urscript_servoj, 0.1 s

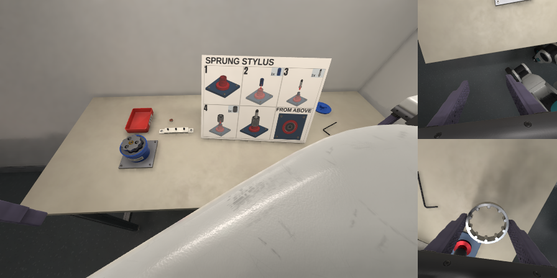R joints 92 137 -92 105 -91 90 -108, 82 -644 87, 0 0 -100, -97 24 0, 83. L joints 115 63 -102 124 -75 92 31, 361 260 174, -1 0 -100, -48 -88 1, 75. Torso joints 379. Base. Head -30 53. Camera 134 -37 490, 52 -30 -80, -50 -86 0
servoj([1.5973, 2.3879, -1.6006, 1.8298, -1.5934, 1.5648, -1.8824]) # right
rq_move(91) # right
servoj([2.0055, 1.1032, -1.7871, 2.1595, -1.3079, 1.6090, 0.5378]) # left
rq_move(106) # left
set_torso([0.379])
set_base([0.000, 0.000, 0.0000])
set_head([-0.5267, 0.9263])

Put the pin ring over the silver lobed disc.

servoj([1.6918, 2.3964, -1.5859, 1.8427, -1.6397, 1.6582, -1.8811]) # right
rq_move(110) # right
servoj([2.0024, 1.1049, -1.7892, 2.1600, -1.3122, 1.6057, 0.5360]) # left
set_torso([0.381])
set_base([0.000, 0.000, -0.0003])
set_head([-0.5257, 0.9250])
